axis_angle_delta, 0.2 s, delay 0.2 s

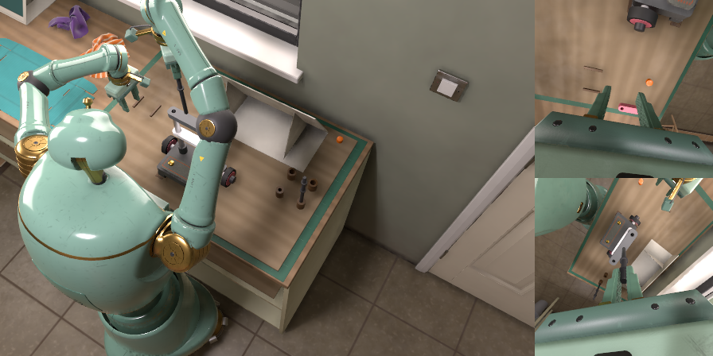R 434 11 1286, -1 0 -100, 66 75 0, 11. L 439 260 982, 0 0 -100, -100 0 0, 44. Base. Camera -167 -631 2248, 41 25 -88, 52 -85 0

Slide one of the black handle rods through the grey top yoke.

right position: -0.9 5.5 -1.0; rotation: 0.40 -0.26 0.88 1.0; gripper: 0.0
left position: 0.0 0.0 0.0; rotation: -0.89 -0.46 -0.08 0.1
